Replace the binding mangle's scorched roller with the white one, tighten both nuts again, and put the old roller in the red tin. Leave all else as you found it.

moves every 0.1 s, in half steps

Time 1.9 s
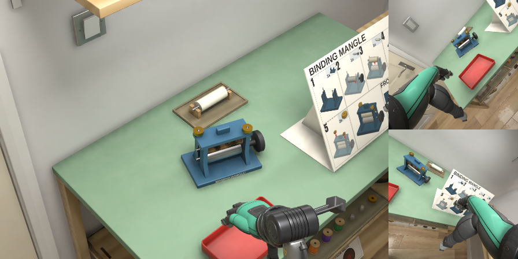C545 R618715475500600500457500590096t515488623i521606624m504606625r487607622l472604602e698705485 L533729406500600500543500410096t515512623i521394624m504394625r487393622l472396602e557752344

hold
E490502
E465507
E433513
E409518
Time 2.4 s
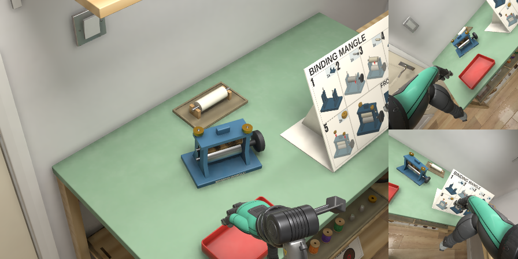C545 R618715475500600500457500590096t515488623i521606624m504606625r487607622l472604602e698705485 L533729406500600500543500410096t515512623i521394624m504394625r487393622l472396602e557752344

E404519
E421516
hold
hold
hold
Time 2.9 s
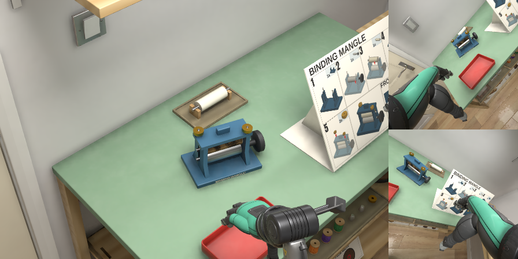C545 R618715475500600500457500590096t515488623i521606624m504606625r487607622l472604602e698705485 L533729406500600500543500410096t515512623i521394624m504394625r487393622l472396602e557752344

hold
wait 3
E505503
E524515
E548530
E562539
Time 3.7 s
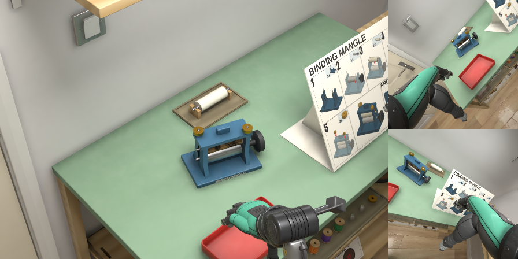C545 R618715475500600500457500590096t515488623i521606624m504606625r487607622l472604602e698705485 L533729406500600500543500410096t515512623i521394624m504394625r487393622l472396602e557752344

E555535
hold
hold
hold
hold
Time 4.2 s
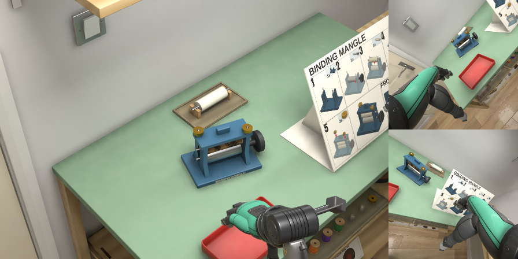C545 R618715475500600500457500590096t515488623i521606624m504606625r487607622l472604602e698705485 L533729406500600500543500410096t515512623i521394624m504394625r487393622l472396602e557752344

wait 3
B501500501
B506501505
R500500500 L500500500 B512503510
B518504514
B523506519
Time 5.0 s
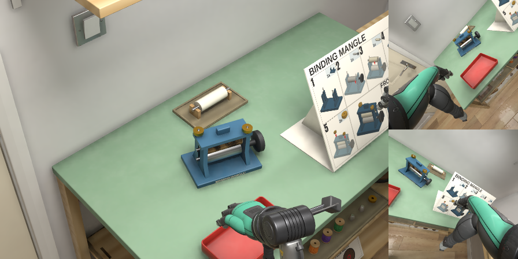C545 R613715476500600500455500589096t515488623i521606624m504606625r487607622l472604602e693705489 L529729405500600500545500411096t515512623i521394624m504394625r487393622l472396602e555752344

B528507524
B533508527
B536509530
B539510532
B540510533
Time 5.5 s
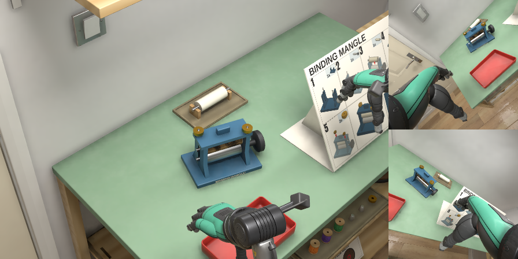C545 R591715483500600500446500584096t515488623i521606624m504606625r487607622l472604602e669705503 L515729404500600500554500416096t515512623i521394624m504394625r487393622l472396602e547752345

B541510534
B540510533
B538509532
B535509530
B532508527
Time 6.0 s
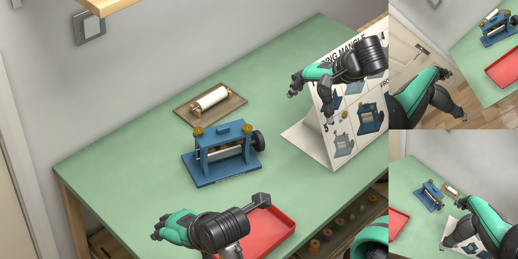C545 R565715488500600500436500577096t515488623i521606624m504606625r487607622l472604602e640705517 L499730400500600500564500423096t515512623i521394624m504394625r487393622l472396602e538752346

B528507523
B523505518
B517504514
B511502509
hold
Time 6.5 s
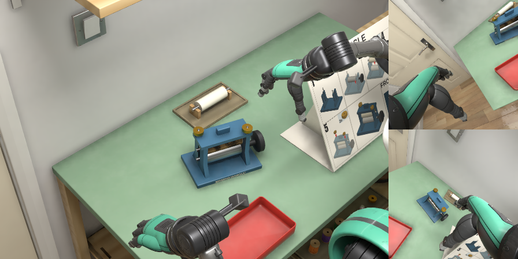C545 R551715489500600500432500573096t515488623i521606624m504606625r487607622l472604602e625705523 L491730398500600500568500427096t515512623i521394624m504394625r487393622l472396602e533752346

hold
hold
Rm500499500
Ri498500500m500485500r500492501l500499501
Ri496500500m500453485r500462496l502480507
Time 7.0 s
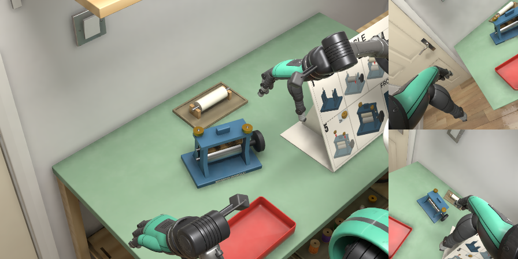C545 R551715489500600500432500573096t515488623i521606624m504602625r487605622l472604602e624705523 L491729398500600500568500427096t515512623i521394624m504394625r487393622l472396602e533752346

Ri495500500m501445465r502437471l505448498
Rm502460454r502448450l507438471
Ri498500500m502484465r502475452l505460452
Rr501496474l502488464
Rl500501483
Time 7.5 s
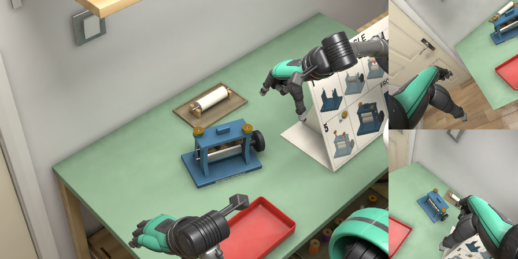C545 R551715489500600500432500573072t515488623i516605624m506544576r490540569l479538565e625705523 L491729398500600500568500427096t515512623i521394624m504394625r487393622l472396602e533752346

hold
Rr500500499 Lm500501500
Rl500500499 Li498500500m500515500r500508501l500501501
Li496500500m500547485r500538496l502520507
Li495500500m501555465r502563471l505552498
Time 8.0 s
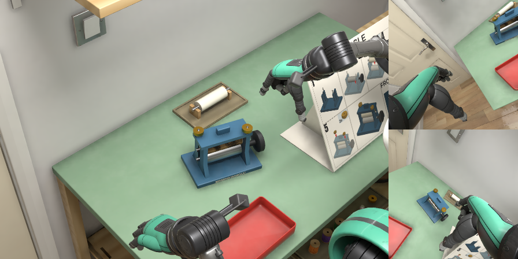C545 R551715489500600500432500573072t515488623i515606624m506544575r490540567l478539560e625705523 L491729398500600500568500427092t515512623i519394624m504416623r487408623l472401605e533752346

Lm502540454r502553451l507562471
Li498500500m502517465r502525452l505540452
Lr501504474l502512464
Ll500499483
Lr500500498
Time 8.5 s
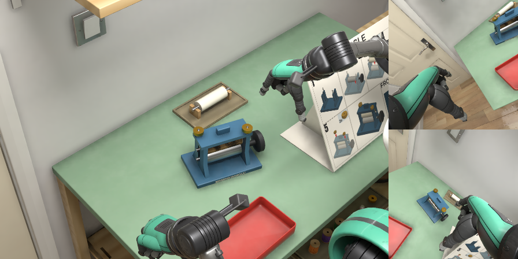C545 R551715489500600500432500573072t515488623i515606624m506544575r490540567l478539560e625705523 L491729398500600500568500427072t515512623i515395624m506457575r490460568l478461562e533752346

R498500501t500501500i500499500 L499500506t500499500r500500498
R498504504500498500500e506492501 L496500517500502500500i500501500l500500499
R494508506t500505501i500496501r500500499 L495502526t500495502i500505502e502482487
R494510509500498500500t500501500i499500500e510494505 L492502533500502500500t500499500i500501500e506474482
R494508509t500501501i500499501 L493502538500504500500t500499500i500501500
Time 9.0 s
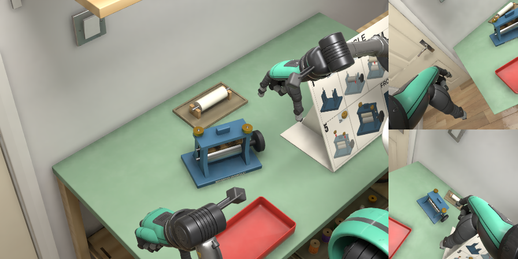C545 R550716490500600500431500572067t515491624i515603624m506544575r490540566l478539560e626704524 L490730403500600500567499426067t515509624i515398625m506457575r490460566l478461560e533749344

R496510509500496500500e513492506 L492504540
R493514511t500502501i500498501 L491506543500504500500t500499501i500501501
R491512512500496500500e513492506 L490504549501506502500
R489514512500496500500t500505501i500497501 L488506552t500497501i500503501
R489514512501496502500t500517503i500485503m500500498r500501498l501500498e510494505 L489508554503504501500
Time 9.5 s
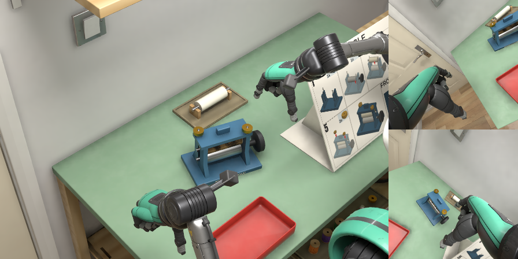C545 R548720493501600500428500570064t515493625i515601625m506544575r490540566l478539560e629703525 L487731415500600499564499423066t515508624i515399625m506457575r490460566l478461560e531742344

R490516514500496500500t500503500i500497500m500499500r500501500l501500500 L491506557502506499500
R490516514500496500500t500516502i500484502m500499499r500500499l501500499 L490504560500506500500t500487502i500514502m500500498r500499499l501500498
R488518515498496501500t500493498i500506498m500500501r500500501l500500501 L487504562501506502500t500499500i500502500m500499500r500499500l501500500
R489518516500494500500t500501500i500498500 L486506565503506501500t500494501i500506501m500499500l501500500
R489518516500494500500t500515500i501484500m500500498r500500499l500501498 L487506567503506501500t501479500i501520500m500500498r500500498l500500498
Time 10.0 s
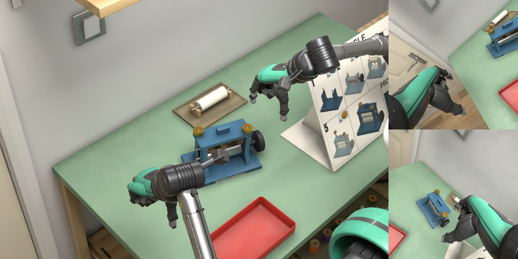C545 R545724497501600500425500567052t515501626i515592627m506544574r490540565l479539560e630704526 L484733431501600499560499420055t515501625i515406626m506456574r490459566l479461560e528727345

R489518516501496502500t500498499i500501499m499500500r500500501l501500500 L489506566t500500499i500500499m500501500r500501500l500500501
R489518516499496503500t500494498i500505498m500500501r500500501l500500501 L490506567501506502500t499505498i499495498m500500501r500500501l500500501e491430527
R489520516500494500500t500491498m500500501 L487506569503506501500t499507499i499492499m500500501l500500501
R487520517500494500500t500499499i500501499 L485506571503506501500t501484500i501517500m500500498r500500499l500500498
R486518516500494500500t500504500i500495500l500500499 L486504568503506501500t500498500i500501500m499500500r500501500l501500500
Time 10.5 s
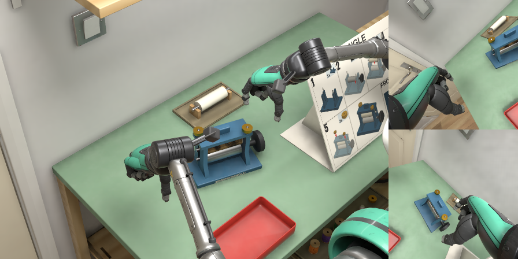C545 R541730501500600500422500563050t515502625i515591625m506544574r490540566l478539560e631708528 L480735449501600499556499417043t515494625i515414626m506457573r490460566l479461559e526707353

R488518515t501521499i501478499m500500498r500500498l501500498 L489504566501506502500t500501499i500498499m500500501r500500501l500500501
R490516514500496500500t500503500i500498500m500500501r499500500l501500500 L489504566501506502500t499504499i499495499r500500501l500500501
R488516515500494500500t500514499i500488499m500500499r500500499l500500499 L488506564503506501500t500500499i500500499
R488516515t499493500i499509500m500500501r500500501l500500501 L488506564503506501500i500501500
R490518514501496502500t500497500i500504500 L487504562503506501500t500499500i500501500
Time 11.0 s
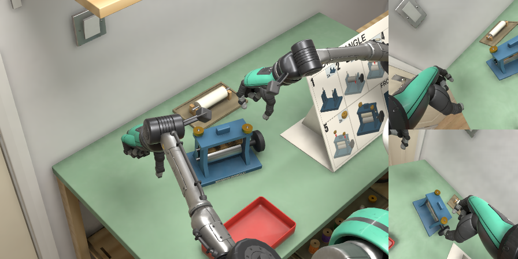C545 R538734505501600500420501559030t515516624i515577625m506544574r490540565l479539559e631711529 L477737466500600500551499414042t515492624i515414625m506457574r490460566l479461560e523696368

R490518514501496502500t500494500 L486504561501506502500t500491500i500509500m500500499r500500499l500500499
R491516512500496500500t500500499i500499500 L488504557500506500500t500498500i500502500m500499500l501500500
R490512511498496501500t500501500i500499500 L491504553t501488499i501511499m500500499l500500499
R492512510500496500500t500504500i500497500 L490504549503504501500t500501500i500499500m500500501l501500500
R492512510500496500500t501514499i501487499m500500498r500500498l500500498 L491502546503504501500t500501500
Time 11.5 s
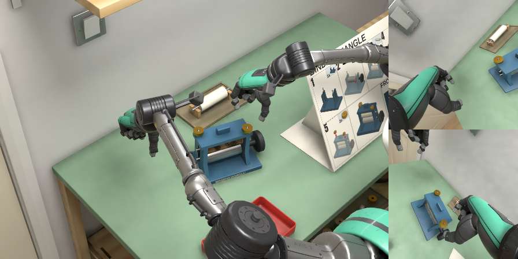C545 R535739509500600500417500556036t515512624i515582625m506543574r490540566l479539560e631713530 L474738481500600500547499412029t515483624i516423625m506456574r490460566l479461559e521692383

R494512509500496500500t500502500i500497500m500501500r500500499l501500500 L492502540501504502500t499503500i499496500r500500501l500500501
R494510509i500502500m500500501r500500501l500500501 L493502538501504502500t500501500
R494508509500498500500i499505500m500500501r500500501l500500501 L493504535t500497500i500504500m500500499
R494508506t500498500 L495504529500502500500t500499500i500501500
R496506505501498502500 L497502521
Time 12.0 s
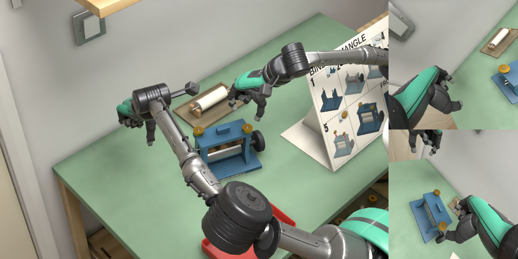C545 R534741511501600500416501554032t515514624i515579625m506544574r490540566l478539560e631715530 L472739490500600500544500410031t515485624i515422625m506456574r490460566l478461560e520693393

L499500510
hold
hold
hold
hold
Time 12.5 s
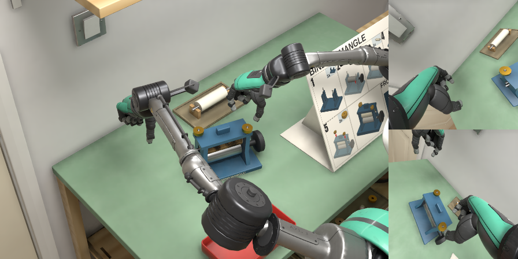C545 R533742511500600500416500554032t515514624i515579625m506544574r490540566l478539560e631715530 L472739492500600500544500410032t515485624i515421625m506456574r490460566l478461560e520693395

R504504500i500499500
R506510499t500501500
R508514497499500498500t500506500i501495500m500500499r500500499l500500499
R507518496t500501500i500499500m500499500r500501500l501500500
R507522496t500506500i501494500m500500499r500500499l501500499
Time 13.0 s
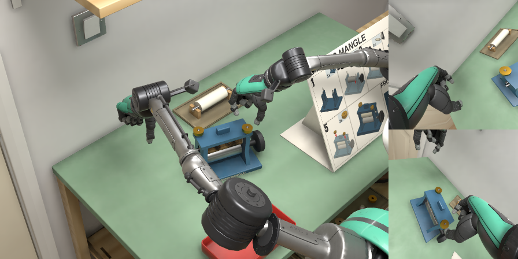C545 R535745511501600500416501554028t515517624i515577625m506543574r490541566l479539559e632717531 L472739492500600500544500410032t515485624i515421625m506456574r490460566l478461560e520693395

R507522496500498500500t500499500i500501500m500500501r500500501l501500500
R506522499
R503522498i499502500l500500501
R502522499
R502520499t500501500
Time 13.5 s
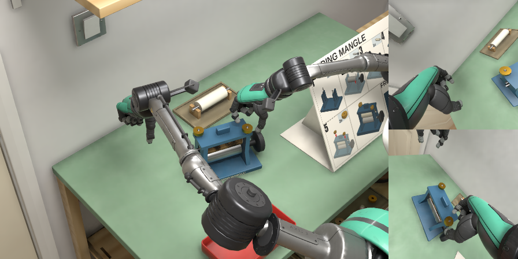C545 R536751510500600500415501553028t515517624i515577625m506543575r490540567l479539560e633720532 L472739492500600500544500410032t515485624i515421625m506456574r490460566l478461560e520693395

R503516501t500501500
R501512502
R500508500
hold
hold
hold
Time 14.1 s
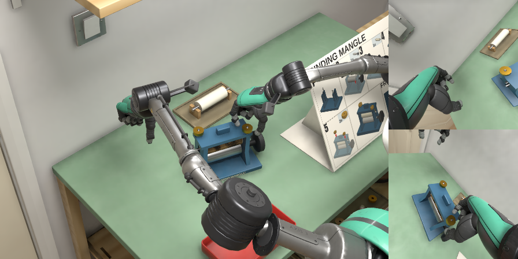C545 R536754510500600500415501553028t515518624i515577625m506543575r490540567l479539560e634721532 L472739492500600500544500410032t515485624i515421625m506456574r490460566l478461560e520693395

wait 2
R500500500
hold
R500502500
R500502500
R500502500
R500504500
hold
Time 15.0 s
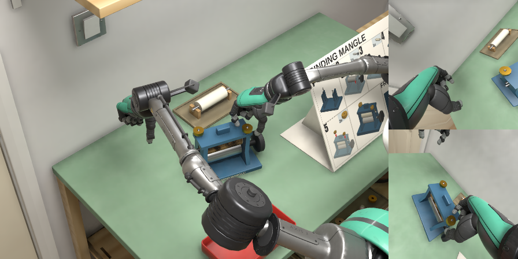C545 R536754510500600500415500553027t515518624i515576625m506543575r490540567l479539560e634721532 L472739492500600500544500410032t515485624i515421625m506456574r490460566l478461560e520693395

R500500500
Ri501500500
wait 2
Ri500500501
hold
Rt500503500i500498500
R500500500t500502500i500497500m500500499r500500499
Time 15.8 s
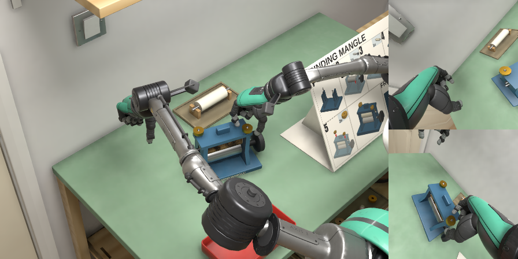C545 R536754510500600500415500553027t515518624i515576626m506543575r490540567l479539560e634721532 L472739492500600500544500410032t515485624i515421625m506456574r490460566l478461560e520693395

Rt501518497i502482496m500500498r500500498l500500498
R502498499t503537487i505462486m500500497r500500497l500500497
Rt507552472i509451470m500500497r500500497
Rt499493502i498508502m500500502r500500501l500500501
Rt499491502i498510502m500500502
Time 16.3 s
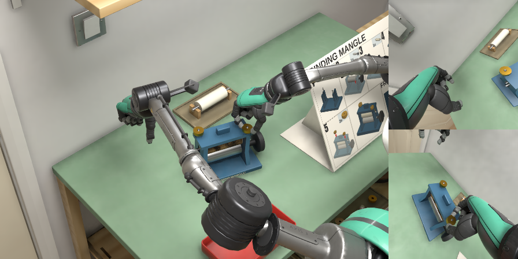C545 R536754510500600500415501553010t516529623i516564624m506543572r490540564l479539558e634721532 L472739492500600500544500410032t515485624i515421625m506456574r490460566l478461560e520693395

Rt498490502i498511503m500500502
R500500500t499494501i499506501m500500501r500500501
Rt500499500i500499500
Rt501502499
hold
Ri500498499
Rt500503500i500495499
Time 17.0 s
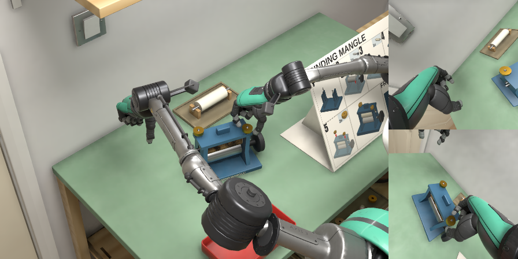C545 R536754510500600500415501553021t515522624i515572626m506543574r490540566l478539559e633721532 L472739492500600500544500410032t515485624i515421625m506456574r490460566l478461560e520693395

Rt500504500i500494500
Rt500504500i500496500
Rt500504500i500496500
Rt499504500i500495500
hold
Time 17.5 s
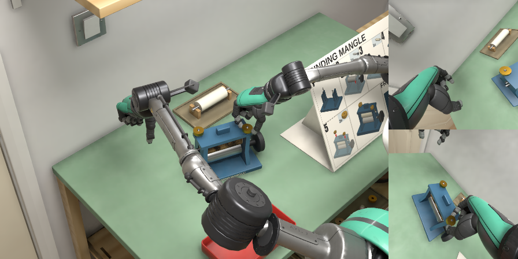C545 R536754510500600500415501553013t515527624i515565626m506543574r490540566l478539559e633721532 L472739492500600500544500410032t515485624i515421625m506456574r490460566l478461560e520693395

Rt500501500i500498500
Rt500506498i501494498m500500498r500500499l501500499
Rt501510497i502490496m500500497r500500497l501500497
Rt501511497i502489496m500500497
Rt501511497m500500497r500500497l501500497
Rm500500497r500500497
Rm500500497l500500498
Rm500500497r500500497l500500498
